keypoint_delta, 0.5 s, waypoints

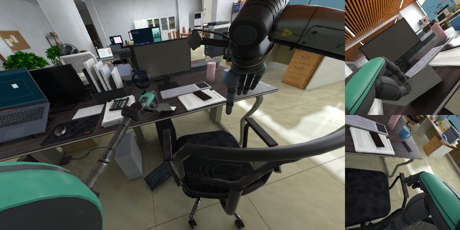R 158 197 312, 0 100 0, 51 0 86, 96, tips 15 -12 123, 21 106 124, 4 106 125, -13 107 122, -28 104 102. L -140 356 592, 15 78 61, -19 63 -75, 25, tips 20 -39 124, 21 -52 123, 4 -106 125, -13 -107 122, -28 -105 102. Camera 1221, -7 60 80, 99 12 0

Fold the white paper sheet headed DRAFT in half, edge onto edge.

L519404578485522439481558426t500497499i499505497m500499500r500500500l501501501
